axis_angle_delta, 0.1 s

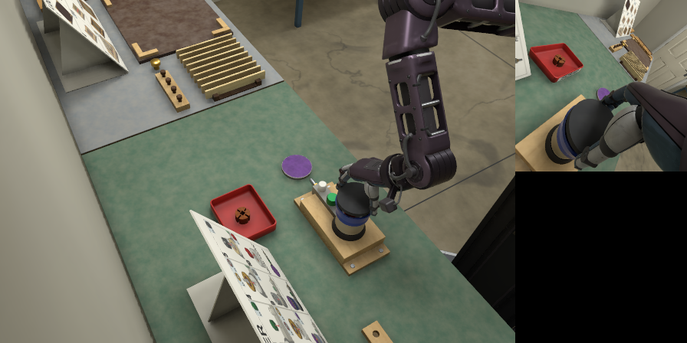R 447 -190 149, 0 0 -100, 19 -98 0, 72, tips 13 -3 105, 19 82 106, 4 80 105, -9 36 47, -18 35 43. Base. Camera 871 156 861, -31 -55 -78, -87 49 0

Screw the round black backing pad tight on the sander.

position: 0.1 0.0 0.0; rotation: -0.81 0.57 0.12 0.1; gripper: 7.5; thumb: 0.0 -0.3 -0.1; index: 0.1 0.2 -0.1; middle: 0.0 0.3 0.0; ring: 0.0 0.0 0.0; little: 0.0 0.0 0.0
base: 0.0 0.0 0.0
